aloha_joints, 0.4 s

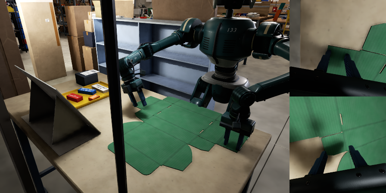R joints 69 28 -65 58 -90 89 24, 571 -166 67, -11 39 -91, 0 92 39, 58. L joints 82 48 -100 87 -95 73 -140, 504 275 15, 2 0 -100, 0 -100 0, 37. Torso joints 369. Base. Camera 1195 443 527, -66 -61 -43, -67 74 -1
[1.429, 0.836, -1.751, 1.516, -1.663, 1.269, -2.439, 0.33, 1.209, 0.490, -1.135, 1.013, -1.566, 1.546, 0.425, 0.53, 0.369, 0.000, 0.000, 0.000]

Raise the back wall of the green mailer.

[1.410, 0.828, -1.757, 1.502, -1.669, 1.245, -2.442, 0.33, 1.122, 0.495, -1.049, 0.863, -1.434, 1.512, 0.197, 0.53, 0.368, 0.000, 0.000, 0.000]
